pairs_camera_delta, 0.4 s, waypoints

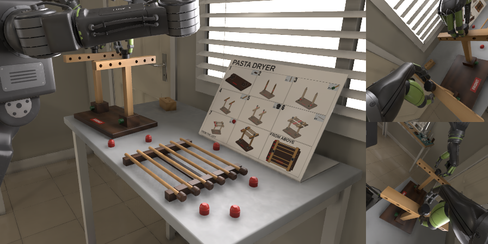R -203 -251 1050, 0 95 32, -69 -24 68, 42, tips 15 18 124, 24 76 125, 6 76 125, -10 40 63, -22 40 58. L -358 -306 1210, -1 95 33, -97 7 -23, 42, tips 15 -18 124, 23 -75 125, 6 -76 126, -10 -40 65, -21 -39 59. Base. Camera 401, 0 -95 -33

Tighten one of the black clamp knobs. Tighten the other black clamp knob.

R: position x=+0 y=+0 z=+1 rotation rx=+0.0 ry=-40.8 rz=-13.9 grip=+1 thumb thumb_x=+0 thumb_y=+0 thumb_z=+0 index index_x=+0 index_y=+0 index_z=+0 middle middle_x=+0 middle_y=+0 middle_z=+0 ring ring_x=+0 ring_y=+0 ring_z=+3 little little_x=+1 little_y=+0 little_z=+2 | L: position x=+0 y=-1 z=+0 rotation rx=-0.1 ry=-40.1 rz=-13.9 grip=+1 thumb thumb_x=+0 thumb_y=+0 thumb_z=+0 index index_x=+0 index_y=+0 index_z=+0 middle middle_x=+0 middle_y=+0 middle_z=-1 ring ring_x=+0 ring_y=+0 ring_z=+0 little little_x=+0 little_y=+0 little_z=+1 | base forward=+0 left=+0 turn_left=+0.0
